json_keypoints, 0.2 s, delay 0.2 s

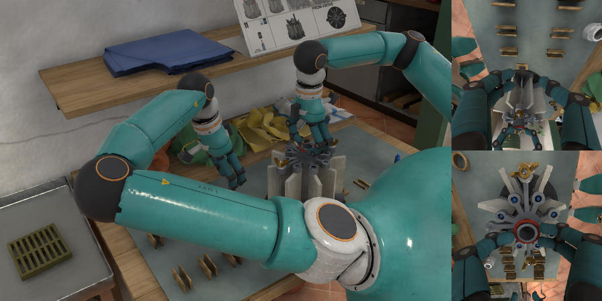R 409 -15 200, 2 -2 -100, -100 0 -2, 34, tips 0 -27 129, 12 25 131, -12 24 131. L 425 199 197, 0 -25 -97, 100 -1 0, 40, tips 0 29 146, 12 -28 146, -12 -28 146. Base. Camera -257 574 753, 74 -41 -53, -51 -86 -6
{"right": {"points": [406.2, -12.0, 319.9, 436.1, -14.5, 200.5, 381.7, -14.6, 199.3], "thumb": [0.0, -26.8, 129.2], "index": [11.5, 25.5, 130.8], "middle": [-11.5, 24.1, 130.9]}, "left": {"points": [425.0, 229.5, 313.0, 454.6, 198.7, 196.9, 394.6, 199.2, 197.0], "thumb": [0.0, 29.1, 145.6], "index": [11.5, -28.2, 146.4], "middle": [-11.5, -27.8, 146.4]}, "base": [0.0, 0.0, 0.000]}

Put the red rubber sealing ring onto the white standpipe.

{"right": {"points": [406.3, -12.1, 315.8, 434.3, -14.6, 196.4, 383.6, -14.7, 195.3], "thumb": [0.0, -24.8, 128.4], "index": [11.5, 23.2, 129.6], "middle": [-11.5, 22.4, 130.4]}, "left": {"points": [425.1, 229.2, 313.0, 454.7, 198.4, 196.9, 394.7, 199.0, 197.0], "thumb": [0.0, 29.6, 145.4], "index": [11.5, -28.4, 146.3], "middle": [-11.5, -27.8, 146.3]}}
